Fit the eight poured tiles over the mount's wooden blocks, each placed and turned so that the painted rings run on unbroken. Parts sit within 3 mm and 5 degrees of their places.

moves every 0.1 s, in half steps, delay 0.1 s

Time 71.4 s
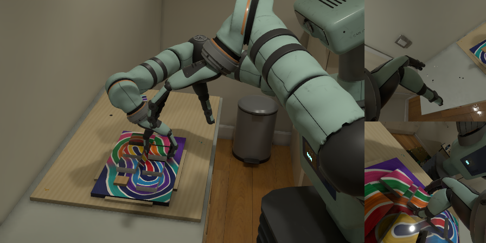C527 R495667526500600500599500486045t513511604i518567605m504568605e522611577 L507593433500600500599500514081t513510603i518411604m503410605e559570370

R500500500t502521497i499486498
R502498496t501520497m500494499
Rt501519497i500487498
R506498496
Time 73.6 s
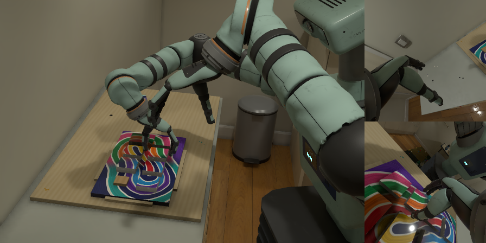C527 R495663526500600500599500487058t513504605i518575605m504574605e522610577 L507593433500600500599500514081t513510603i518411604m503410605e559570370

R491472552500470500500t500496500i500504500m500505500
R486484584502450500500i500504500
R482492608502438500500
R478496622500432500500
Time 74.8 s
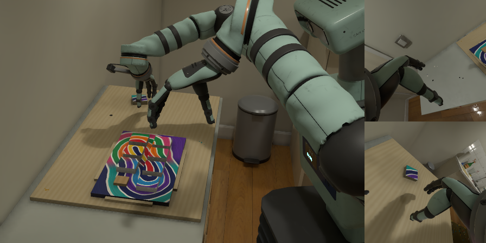C527 R481659596501600499532501595066t513500605i518579606m504579605e540591590 L507593433500600500599500514081t513510603i518411604m503410605e559570370

R478506606502434502500
R480512592502442502500
R487518562500462504500
R495518532500480504500
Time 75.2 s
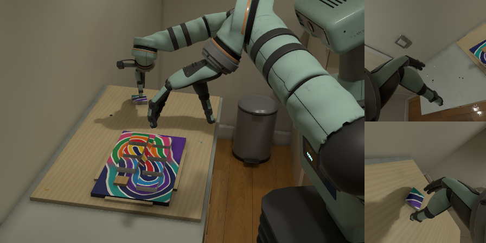C527 R476662618502600500487501599066t513500605i518579606m504579605e550594597 L507593433500600500599500514081t513510603i518411604m503410605e559570370

R498508512
hold
R502496498
hold
R502500500
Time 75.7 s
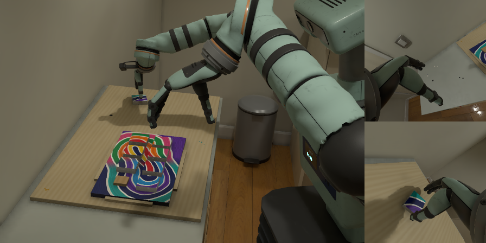C527 R475664621500600500481500598066t513500605i518579606m504579605e551595598 L507593433500600500599500514081t513510603i518411604m503410605e559570370

R502514500
R502526498
R504526498
R504520500t500502500i500498500m500497500
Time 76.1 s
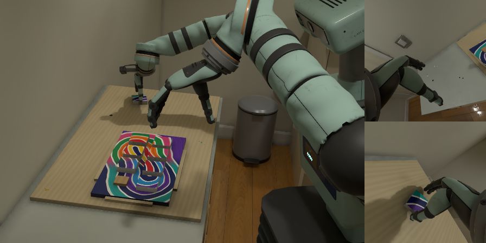C527 R475668621500600500481500598066t513500605i518579606m504579605e550596598 L507593433500600500599500514081t513510603i518411604m503410605e559570370

R504512500t500508500i500493500m500491500
R502502498t500512500i500489500m500488500
R502498498t499511500i500489500m500489500
Rt500504500i500498500m500498500
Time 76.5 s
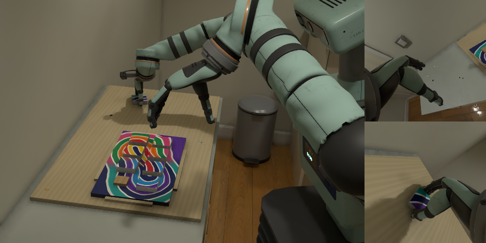C527 R475671621500600500481500598054t513506605i517573606m504573605e549597598 L507593433500600500599500514081t513510603i518411604m503410605e559570370

Rt501518498i500490499m500494499
R502496498t503533491i500480496m500489497
R502490498t504541485i499473493m500485496
R504478500t503539486
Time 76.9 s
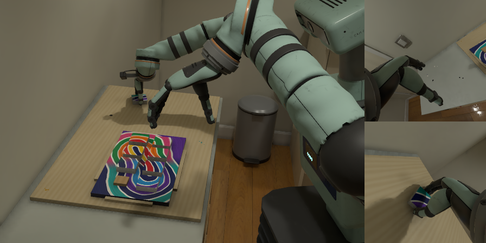C527 R475671621500600500481500598044t513512605i518569605m504569605e549597598 L507593433500600500599500514081t513510603i518411604m503410605e559570370

R504464498i499472493m500483497
R504458498t502533490i500476495m501485497
R504470498t501526493i501481497m501488498
Rt500518496i501486498m501491498
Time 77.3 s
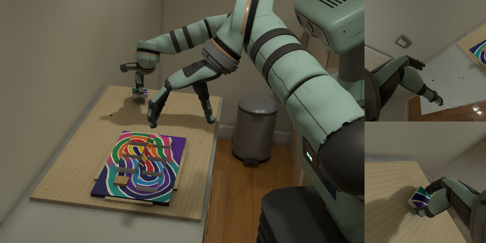C527 R476664621500600500481500598044t513512605i517569605m503569605e551596598 L507593433500600500599500514081t513510603i518411604m503410605e559570370

Rt500513498i501490499m500493499
Rt500510498i500493499m500495499
R502494498t500507500i500495500m500496500
R504484486500496500500t500510499i500494499
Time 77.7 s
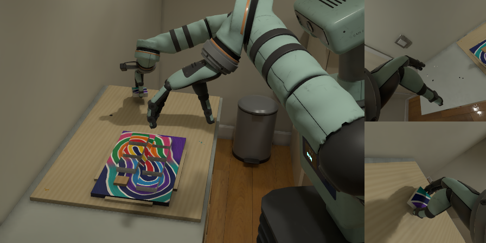C527 R475664621500600500481500598045t513510604i518568605m504569605e551596598 L507593433500600500599500514081t513510603i518411604m503410605e559570370

R503474468500490500500t501516498i500490499m500494499
R501474436500482500500t502526495i499485498m500491498
R498478402500472500500t502531492i499481496m500488497
R498486378500466500500
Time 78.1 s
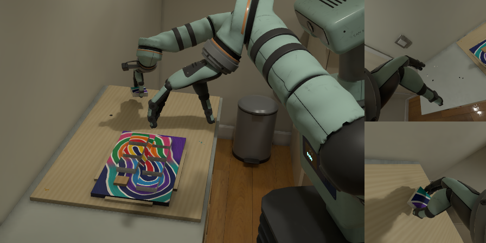C527 R475660611500600500471500596045t513511604i518568605m504568605e553594599 L507593433500600500599500514081t513510603i518411604m503410605e559570369

R500494368500462500500
R500496364498460500500t502527494i500483497m500489498e476488484
R500496364498460498500t502524495i500485498m500490498
R500496362498462498500t501521496i500487498m500492498
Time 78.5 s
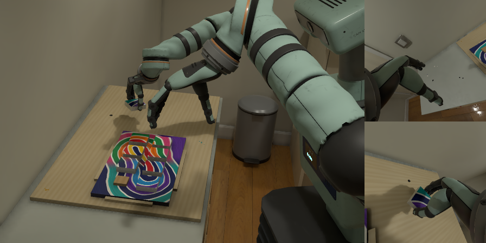C527 R475659582500600500444500583044t513511605i518568605m503568605e551593598 L507593433500600500599500514081t513510603i518411604m503410605e559570370

R497496360498462500500t501517498i500490499m500493499
R497498360498460500500t501514498i500491499m500494499
R500500362498460500500t500513498i500493499
R500498362498460500500m500495499
